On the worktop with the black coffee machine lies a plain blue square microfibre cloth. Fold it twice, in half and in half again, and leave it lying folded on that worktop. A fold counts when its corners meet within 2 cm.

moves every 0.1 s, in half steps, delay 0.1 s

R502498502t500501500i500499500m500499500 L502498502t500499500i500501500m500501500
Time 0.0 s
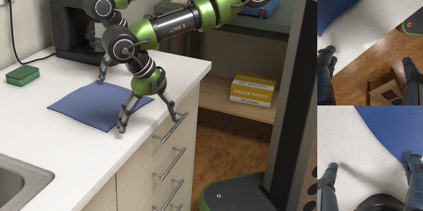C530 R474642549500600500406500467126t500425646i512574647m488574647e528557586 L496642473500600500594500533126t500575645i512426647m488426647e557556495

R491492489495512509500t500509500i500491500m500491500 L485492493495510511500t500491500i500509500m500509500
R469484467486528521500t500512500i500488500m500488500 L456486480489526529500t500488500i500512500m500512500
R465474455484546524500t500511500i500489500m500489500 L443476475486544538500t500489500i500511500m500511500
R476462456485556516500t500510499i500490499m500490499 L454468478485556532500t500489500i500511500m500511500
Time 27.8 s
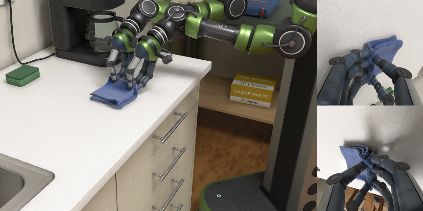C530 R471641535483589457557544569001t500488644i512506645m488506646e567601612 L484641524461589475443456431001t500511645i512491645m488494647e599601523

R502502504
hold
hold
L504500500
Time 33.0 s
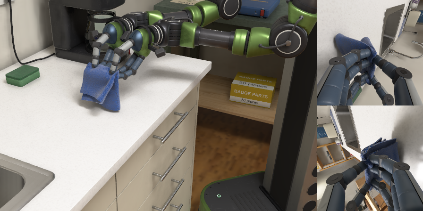C530 R461622517463553424531584544000t500488644i512506645m488505646e562600609 L475622507440553440469416456001t500511646i512492645m488495646e597600523

R562520558 L564524554
R560524554 L561526550
R542518540 L544522536
hold
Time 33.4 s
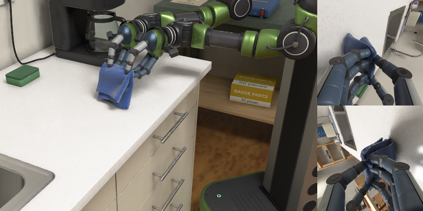C530 R471626525463553424531584544000t500488644i512506645m488505646e573602615 L484626516440553440469415457001t500511646i512492645m488495646e603601523

hold
L504502500
hold
hold
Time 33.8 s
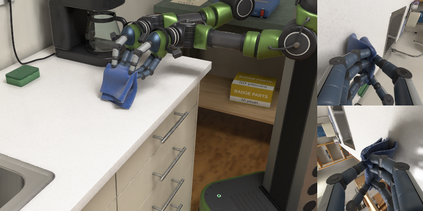C530 R471627526463553424531584544000t500488644i512506645m488505646e574603616 L485626516440553440469415457001t500511646i512492645m488495646e603601523

R502496502
hold
R502494504509500507500 L506502501511498505500
R505488506521498514500 L509506505521498514500
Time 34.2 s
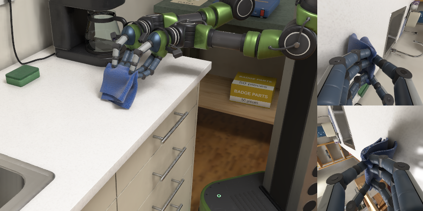C530 R471627526463553424530584544000t500488644i512506645m488505646e574603616 L485626516440553440469416456001t500511646i512492645m488495646e603602523

R509484507532498519500 L511508509534496519500
R511482509538498522500 L513510511540496522500
R513484509542498522500 L513512511542498522500
R513484507542500522500 L511514511542500522500
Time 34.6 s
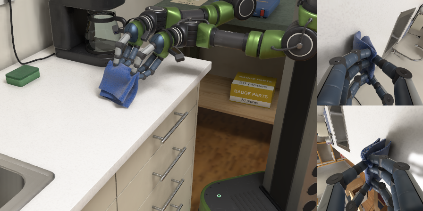C530 R473625528457563435520576561000t500488644i512506645m488505646e576603617 L487628518434557451480424439001t500511645i512493645m488494647e606602522

R515486507543500524500 L511516511540500522500
R515488507539502526500 L509516513541500524500
R515490507537502527500 L509518513539502526500
R517492506535504527500 L509518513537502527500
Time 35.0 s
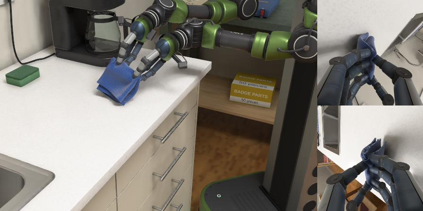C530 R475624529447570451511562577000t500489644i512506645m488505646e578603617 L488631521426557465489438423000t500511645i512493645m488494647e610603520

R517494504533504527500i500483491 L509520513533504525500
R517498506530504523500 L509522513530504523500
R515506511522502516500 L512524517524504516500
R518516516513502509500 L516528519
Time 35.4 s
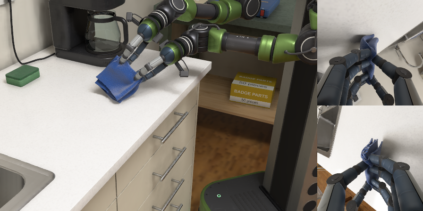C530 R477624530437569465505549587000t500489644i512506645m488505646e580603619 L489634524418552476495451413000t500510645i512493645m488494647e614603519

R518522522 L518528522504500502500
R516524524500500498500 L520528524500500498500
R512518521 L516520519
hold
